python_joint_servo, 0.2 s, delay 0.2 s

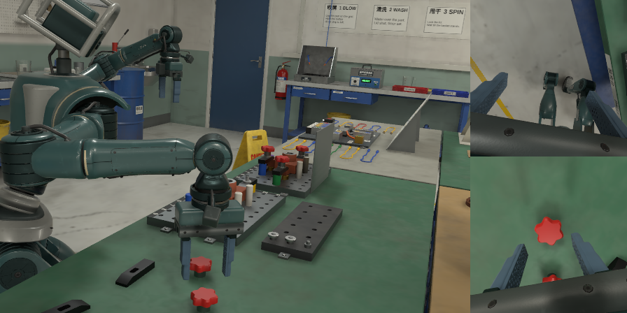R joints 89 129 -85 101 -88 95 -103, 129 -637 76, 0 1 -100, -97 24 0, 62. L joints 111 47 -78 97 -70 114 -123, 424 225 263, 0 0 -100, 0 -100 0, 110. Torso joints 279. Base. Camera -242 -1299 467, 52 82 -24, 85 -52 7
right.servo_j([1.560, 2.245, -1.475, 1.770, -1.542, 1.657, -1.800])
right.gripper.move(0.062)
left.servo_j([1.944, 0.813, -1.364, 1.699, -1.228, 1.998, -2.153])
left.gripper.move(0.110)
torso.move(0.279)
base.move(0.000, 0.000, 0.000)

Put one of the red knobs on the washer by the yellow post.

right.servo_j([1.588, 2.257, -1.606, 1.770, -1.584, 1.553, -1.812])
left.servo_j([1.943, 0.814, -1.364, 1.700, -1.228, 1.997, -2.153])
